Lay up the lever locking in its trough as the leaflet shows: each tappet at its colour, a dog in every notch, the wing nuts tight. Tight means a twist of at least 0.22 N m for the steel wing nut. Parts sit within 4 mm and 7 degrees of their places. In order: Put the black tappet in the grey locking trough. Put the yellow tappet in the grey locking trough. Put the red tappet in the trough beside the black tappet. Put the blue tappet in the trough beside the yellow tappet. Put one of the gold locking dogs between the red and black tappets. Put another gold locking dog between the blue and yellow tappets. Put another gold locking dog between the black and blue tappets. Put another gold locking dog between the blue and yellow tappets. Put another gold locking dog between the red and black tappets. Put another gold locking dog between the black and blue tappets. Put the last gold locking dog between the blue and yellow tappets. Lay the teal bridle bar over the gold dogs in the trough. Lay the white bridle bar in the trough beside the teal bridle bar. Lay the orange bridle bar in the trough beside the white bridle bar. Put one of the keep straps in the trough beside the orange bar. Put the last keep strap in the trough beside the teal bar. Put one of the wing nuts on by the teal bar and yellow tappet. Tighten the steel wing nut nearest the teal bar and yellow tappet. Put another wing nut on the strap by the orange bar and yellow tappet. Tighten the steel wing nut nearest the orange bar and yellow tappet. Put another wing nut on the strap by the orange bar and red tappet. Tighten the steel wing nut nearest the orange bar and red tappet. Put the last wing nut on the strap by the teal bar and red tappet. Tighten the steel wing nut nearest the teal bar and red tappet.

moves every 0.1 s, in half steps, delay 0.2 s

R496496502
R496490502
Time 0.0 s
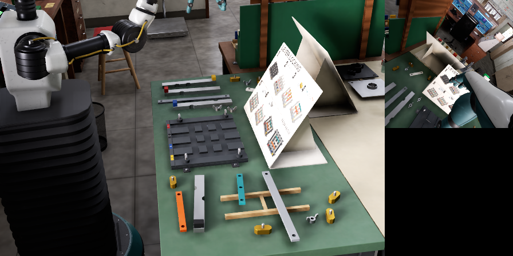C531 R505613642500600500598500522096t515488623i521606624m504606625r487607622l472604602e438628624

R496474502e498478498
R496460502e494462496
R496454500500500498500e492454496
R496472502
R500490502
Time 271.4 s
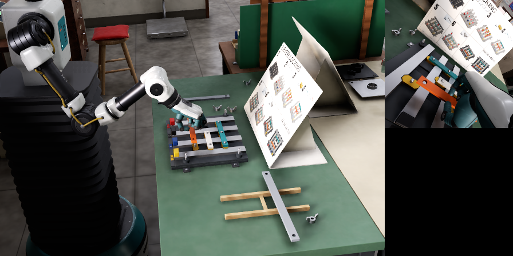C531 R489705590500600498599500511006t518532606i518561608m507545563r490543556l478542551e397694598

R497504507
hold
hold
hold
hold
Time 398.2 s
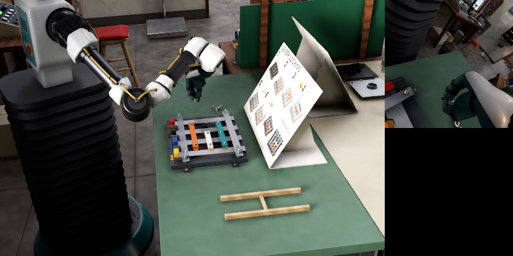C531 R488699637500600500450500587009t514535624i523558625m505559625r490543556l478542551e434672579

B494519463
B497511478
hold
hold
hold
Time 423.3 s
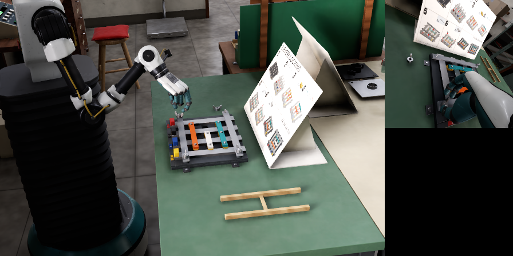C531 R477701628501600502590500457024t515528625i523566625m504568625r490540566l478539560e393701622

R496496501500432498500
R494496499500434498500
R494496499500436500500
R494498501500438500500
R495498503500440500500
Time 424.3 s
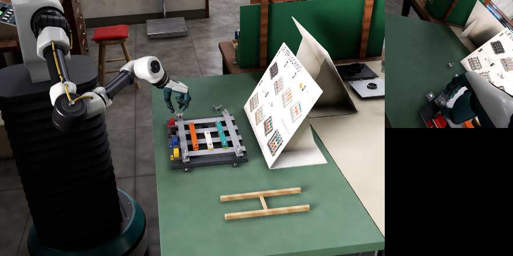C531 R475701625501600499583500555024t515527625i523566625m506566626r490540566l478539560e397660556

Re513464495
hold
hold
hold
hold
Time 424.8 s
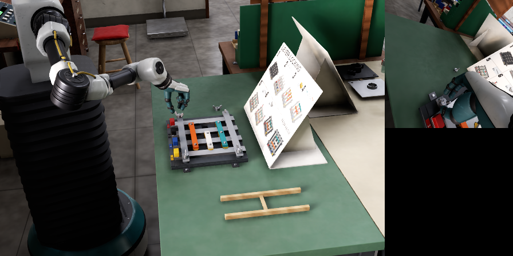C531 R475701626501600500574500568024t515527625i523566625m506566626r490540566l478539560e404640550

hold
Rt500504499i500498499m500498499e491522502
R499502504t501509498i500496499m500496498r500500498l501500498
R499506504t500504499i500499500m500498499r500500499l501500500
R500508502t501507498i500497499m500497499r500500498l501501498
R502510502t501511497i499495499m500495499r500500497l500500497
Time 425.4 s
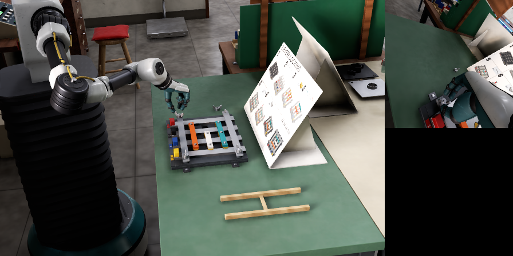C531 R475701626501600500574499568016t515532624i523564625m506564624r490540565l479539559e402644550

R502514502500500500500t500496501i500501500m500501501r500500501l500500501
R501514504l500500502
R499510504r500500502l500500502
R499504504r500500501l500500501
hold
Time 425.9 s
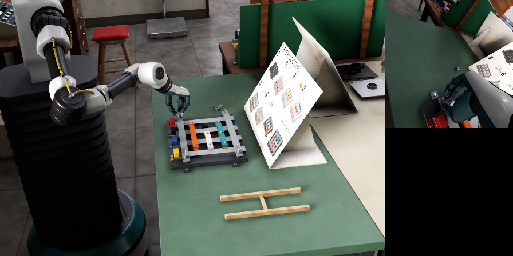C531 R475705626501600500574499568017t515532624i523564625m506563625r490540566l479539559e398656554

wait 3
R499498504
R501498504
hold
R501498504
hold
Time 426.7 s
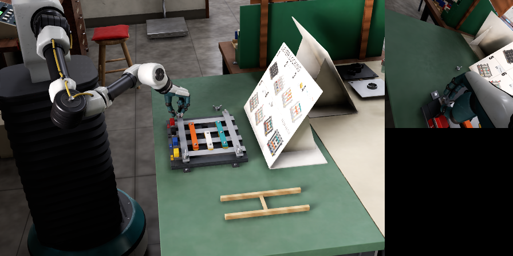C531 R475705626501600500574499568020t515530624i523564625m506564625r490540566l479539560e397660555

hold
R500498502500508500500t500503500i500497500m500497500
R500498502500516500500
R499498504500530500500
R501498506500538500500t500502499i500501500m500499499
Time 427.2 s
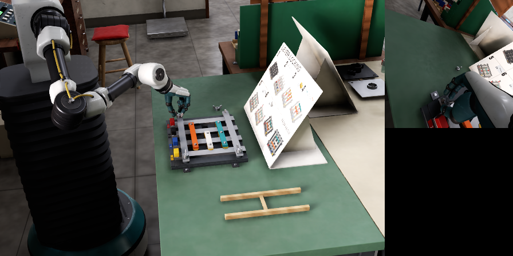C531 R475705626501600500575499567019t515530624i523564625m506564625r490540566l479539560e397661556

R501498504500544500500t500506499i500500499m500497499r500501498l500500498
R501498504498544500500t500507498i500498500m500496499r500500497
R500498502498544500500i500498500l501500497
R499498504498544500500t501504499i500498500r500500497
R502498502498544500500t502506498i500498499m500494498l501501498
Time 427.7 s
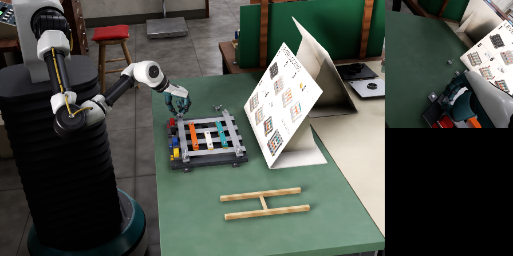C531 R475705626501600500593499538011t515536623i523561624m506562625r490540564l478539558e390684574

R502498500500544502500t503508498i500498499r500501498l500501498
R502498500500544502500t504509498i499498500m499492497r500501498
R500500500498544500500t506511497i499498500r500500497l500500498
R500500500498536500500t507512496m498490496r500500497l500500498
R498500498498524500500t509510497m498491496l500501498
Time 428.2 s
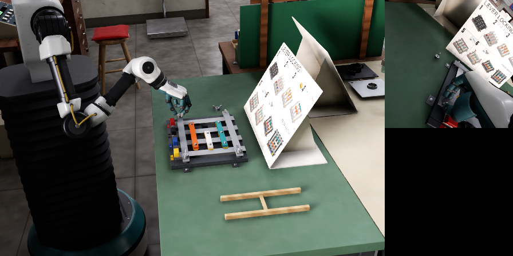C531 R476705627500600501600500506012t511535624i523559624m508564626r490541561l479540555e389696594

R501500496498518502500t506508498i501501500m498492497r499501498l500501498
R499500496498516502500t506506499
R498498500500496500500m498493498l500501499
Rr500501499
hold
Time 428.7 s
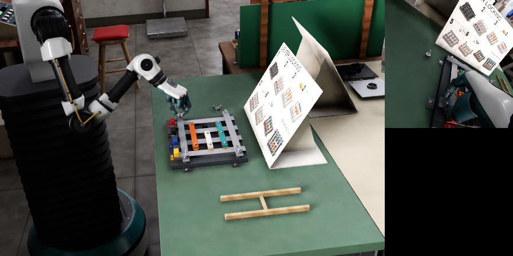C531 R476705627500600500599500486012t508534623i523558624m508565626r490541558l478541552e389700608

R498498500
hold
R498498498498484500500t503503499m499496498
R499500496498456500500t501500500m501500500
R499498494498436502500t500498500i500502500m500503500
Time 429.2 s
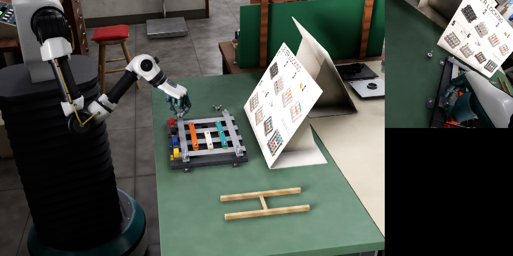C531 R476705627501600501600499491012t509534623i523559624m507564626r490542557l478542552e388700605

R497494495500430502500t499496500i500505500m500506500
R496484501502438502500t501491501i500508501m499508500r500499502l500499501
R495474505502452500500t503492500i500507501m499504499r500499504l500498503
R507460516502460500500t505494501i500505501m499501500l500499503
R527446528502460500500i500503500l501498504
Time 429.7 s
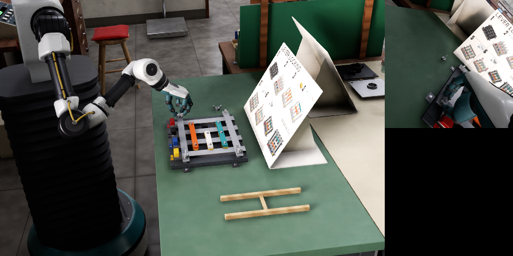C531 R476704625500600499593500537024t510528624i523564624m507570626r490541558l478541552e393679569

R553448539502450500500m500499500r500499505l501498503
R572468549500438500500t501500500i500502500l501499503
R582488558500430500500t501500500r500500504
R583496562500426500500r500500502l500500502
R581494561500426500500
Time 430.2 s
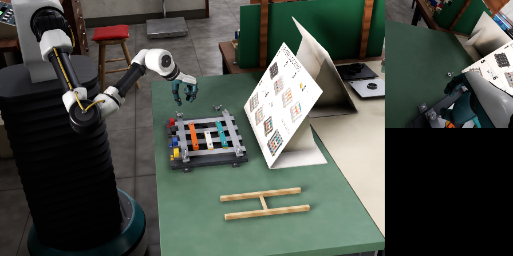C531 R484695631500600499574501567030t514524625i523569625m506570626r490540564l479538557e406677573

R579494561500426498500l500500501
R574502556500430498500
R566516548500438498500
R555526540500446498500
R539536530500462498500
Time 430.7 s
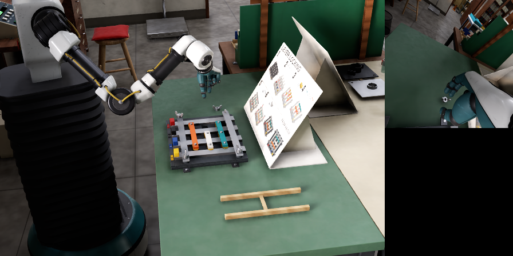C531 R504695646499600500522500598031t515524625i523569625m506570626r490540566l479539559e431679608

R519542518500478498500
R505538505
R500520500
hold
hold
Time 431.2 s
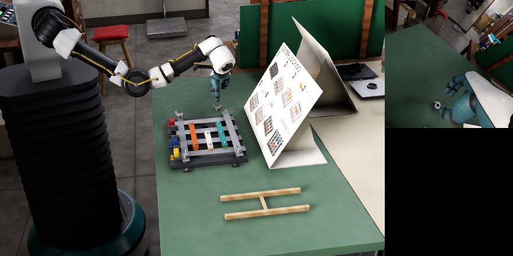C531 R513704652499600501494499600031t515524625i523569625m506570626r490540566l479539559e440670622

hold
hold
hold
R494496499
hold
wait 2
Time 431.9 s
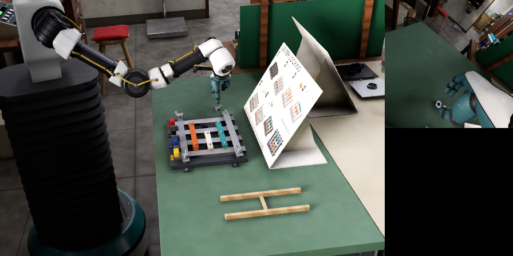C531 R513705652500600500494500600031t515524625i523569625m506570626r490540566l479539559e440671622

R498508502
R498520502
R498534502
R500540500498500500500
R498536500
R498524500
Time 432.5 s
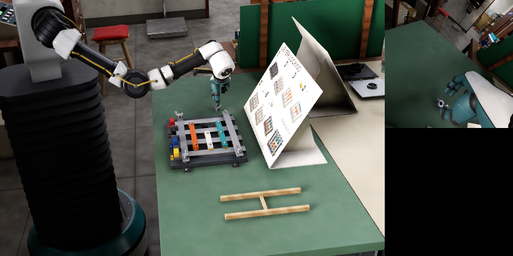C531 R513709652500600501494499600031t515524625i523569625m506570626r490540566l479539559e440671622

R498512502
R498506502
hold
hold
hold
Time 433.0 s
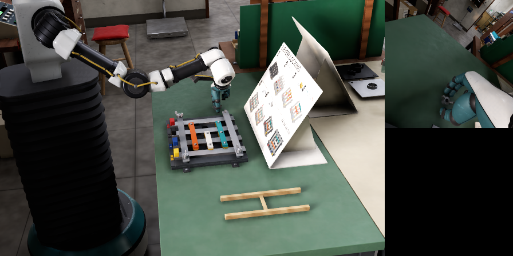C531 R513716652500600500494500600031t515524625i523569625m506570626r490540566l479539559e439672623

Rt500506500i500497501m500494500
hold
Ri500496500m500494500
Rt500505500i500494500m500494500
Rt500504500i500494500m500494500
Rt500505500i500495500m500494500
Rt500505500i500494500m500494500
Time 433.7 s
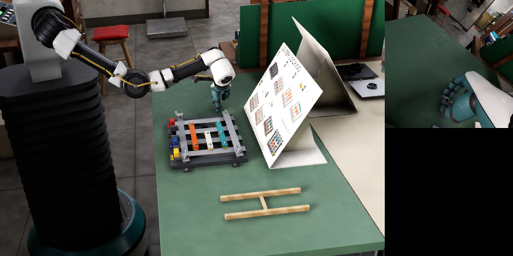C531 R513716652500600500494500600017t515531625i524564626m506562626r490540566l479539559e439672623

Rt500500499i500494499m500499499
Rt500500499i500496500
Rt501511497i499497498m499495497
Rt502519495i499495498m499491497r500500497l501501498
Rt502519495
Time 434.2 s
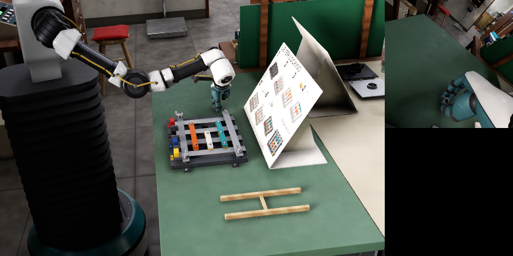C531 R513716652500600500494500600013t515531625i524558626m507559626r490540566l479539559e439672623

Rt501516495i499493497r500500497l501501497
Ri498492497r500500497
Ri498491497m500492496r500500497l500500498
Rr500500497l500500498
hold
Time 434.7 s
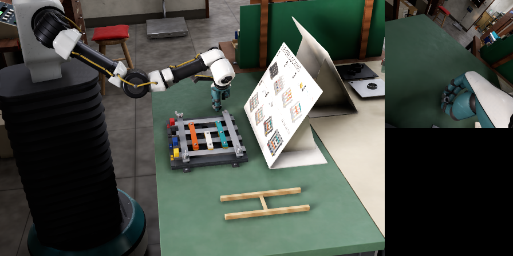C531 R513716652500600500494500600009t516535624i524559625m506558626r490540562l479540556e439672623

R496494501r500501497l500501498
R496488501
R498466500
R498436498t499515495r500501498l500501498
R503420484500504500500
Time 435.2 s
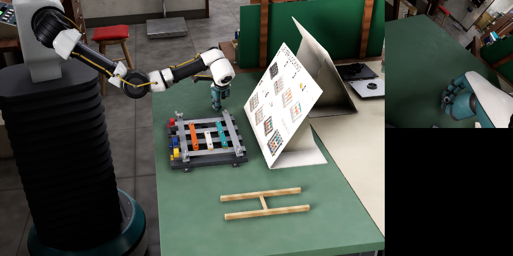C531 R513715652500600500494500600009t516535624i524559626m506557625r490541558l479541553e439672623

R510428459500512500500
R518450430500520500500t499516494r499501499
R525474409500524500500
R524490411500524500500r499502499
R520500433500520500500
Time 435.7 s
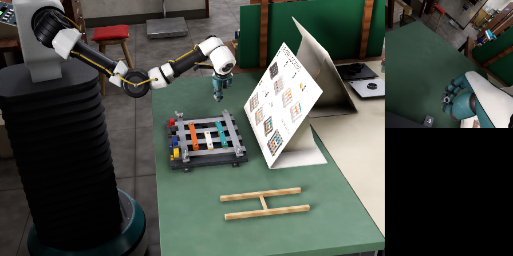C531 R515701645500600500501500600009t516535624i524559626m506557625r490542556l478542551e441669617

R510500461500512500500
R503500484
R498498498
R496498501
hold
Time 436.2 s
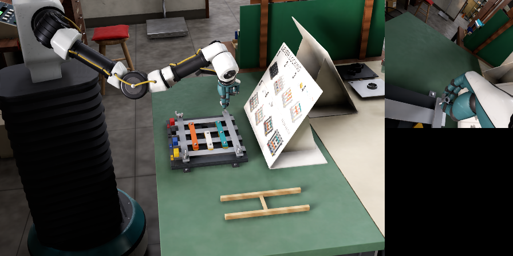C531 R520701630500600500514500599008t516535624i524559626m506557625r490543556l478542551e442666608

hold
hold
R498496502t498516495i498491497
R498496500501502496500
R498496500503502495500
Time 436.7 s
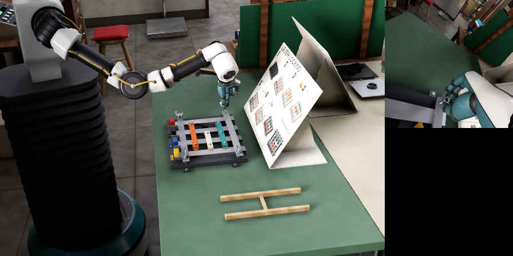C531 R520701630500600500514500599008t516535624i524559626m506557625r490543556l478542551e441666608

R496502499
R496506499
R496508499
R498506500
R500504502
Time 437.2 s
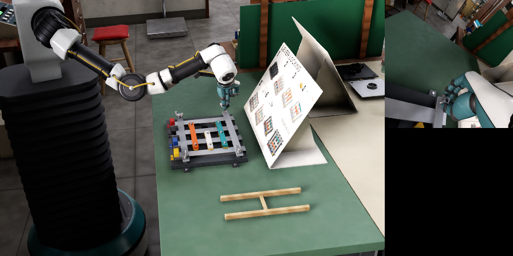C531 R520703630502600501515499599009t515534625i524558625m506557626r490543556l478542551e440667607

R499502504
hold
R495498505
R493498503
R494498499
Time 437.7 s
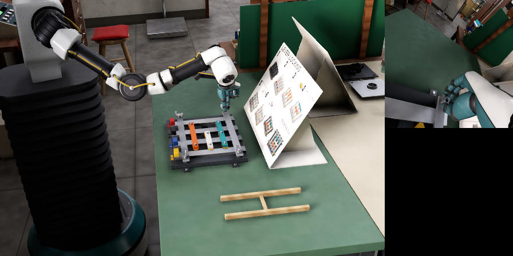C531 R520704630502600501515499599009t515534625i524558625m506557626r490543556l478542551e440667607

hold
R498500498t501517494
R498502500
R498502502t501518493i498491496
R496504501m500491496
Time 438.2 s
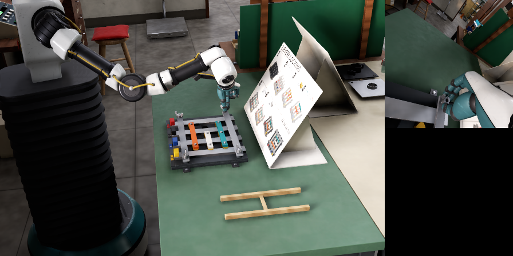C531 R520705630502600501515498599009t514535624i524558625m506558626r490543556l478542551e440668607

R496506501
R498506502
R496504501t501519493i498489496m499489495
Rm499490496
hold
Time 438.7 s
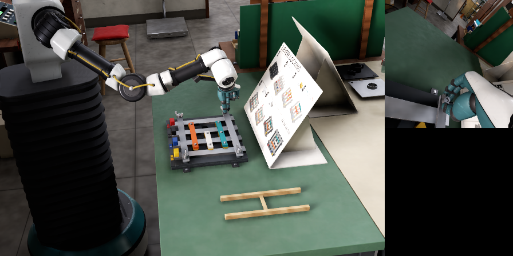C531 R520706630502600501515498599008t514535624i524558625m507558626r490543556l478542551e440668607

hold
R497502505t501510497i499495498m500495498
R498500510t499500500i499500500m501500500
R500498520500500502500t500498500i500502500m500502500
R500494529499500504500t500497500i500505500m500505500
R496490538499502504500t501492499i501511500m499512500r500499502l500499502
R490490541497506504500t501482499i500522501m500522500r501496503l500498504
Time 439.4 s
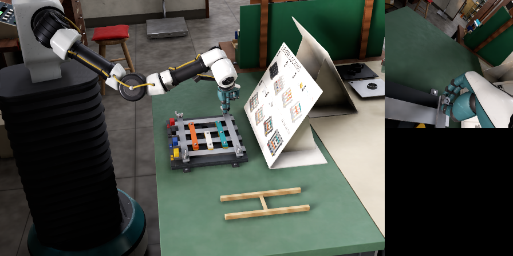C531 R520706631502600501515499599015t513529625i524559625m506558625r490543556l478542551e441668610

R486492540500508502500t502482498i500521501m500522500r500499505l500499503
R487492534500508500500t504487497r500499503l501498503
R492494527500508498500t503494498r500501505l501498503
R498496522500508500500i500502500r500499505
R504498519500508500500t500504501r500499505l501500502
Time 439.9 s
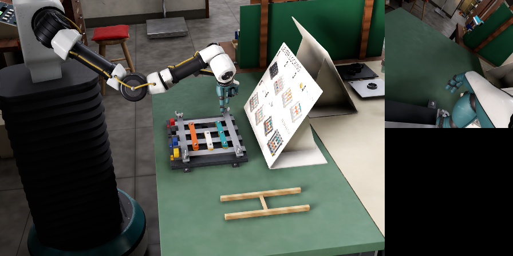C531 R519705639500600500520500598063t515505624i524582626m506583625r490541560l478540555e439670613

R512496519500510500500t499507502r500500502l501500502
R517496518500510500500t499510502r500500501
R520498512500508500500t498511501l500500501
R524498505500508498500t496512501l500501501
R525496497500508498500t494511500
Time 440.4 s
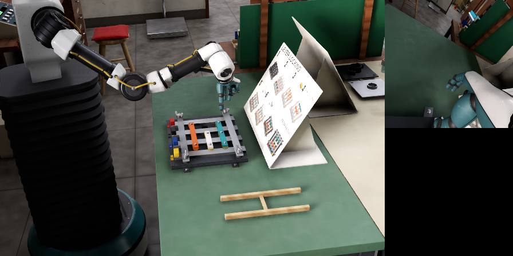C531 R521705643499600499527501596068t518502624i524584626m506584625r490540565l479538559e440671616

R524496491500508498500t491509500
R520496484500508498500t493506499
R513496478500508498500t493502499
R507496475500508500500t494498499
R501496476500508500500t495495500
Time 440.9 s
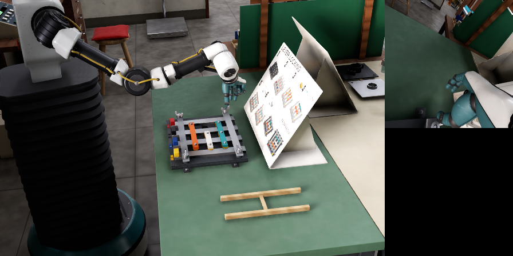C531 R526706642499600500534501594053t516516625i524584626m506584625r490540566l479539559e442667618

R495496476500508500500t497493500
R486496479500508500500t498492500
R481496482500508500500t500491500
R476498489500508500500t501490500
R474498497500508500500t503490500
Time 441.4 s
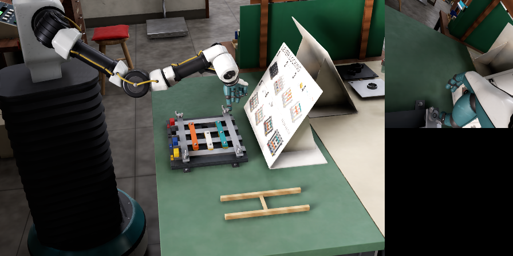C531 R527705637499600500541500591053t511516624i524584626m506584625r490540566l479539559e441668614

R474498505500508500500t504492500
R477496512500508500500t506494501
R482496517500510500500t506497501
R490496520500510500500t507499501
R498498522500510500500t506502500
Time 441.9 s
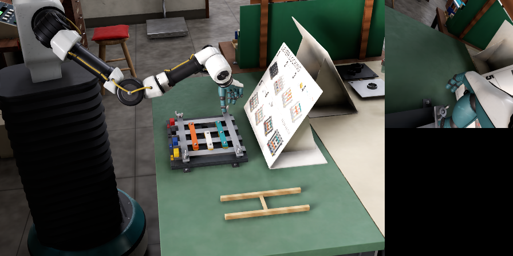C531 R522705636500600500546500589064t510505624i524584626m506584625r490540566l479539559e436674610

R503498523500508500500t506504500
R510498522500508500500t505506500
R514496519500508500500t505507500
R520496512500510500500t503509500
R523496507500510498500t501509500
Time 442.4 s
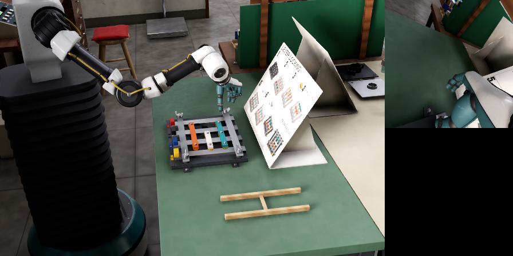C531 R522706640499600500553501585067t516502624i524584626m506584625r490540566l479539559e435676613

R525494499500510498500t499510501
R522494492500508498500t497509501
R519494486500508498500t494508500
R517496479498508498500t493506500
R509494475498508500500t492503499
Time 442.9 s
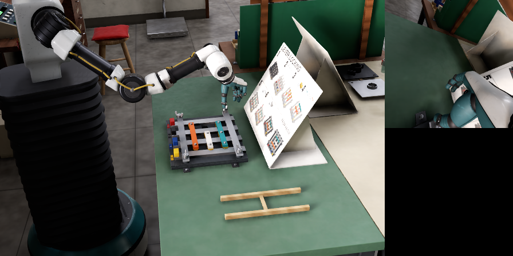C531 R528706641499600500560500580059t521511625i524584626m506584625r490540566l479539559e438673617

R503494474498508500500t492501500
R495496474500508500500t492498499
R489498475500508498500t493495500
R482498480500508498500t494493500
R479498483500508500500t495491500
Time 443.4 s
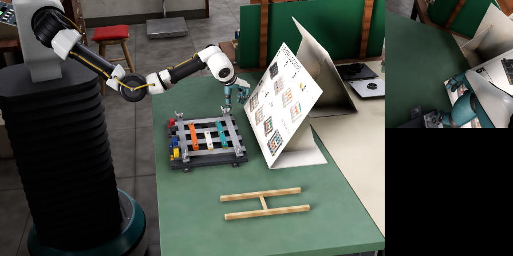C531 R529706637499600500565501576052t516517624i524584626m506584625r490540566l479539559e438672615

R477498493500508500500t498489500
R477498501500508500500t501489500
R483498505t504491500
Rt505493500
Rt506496500
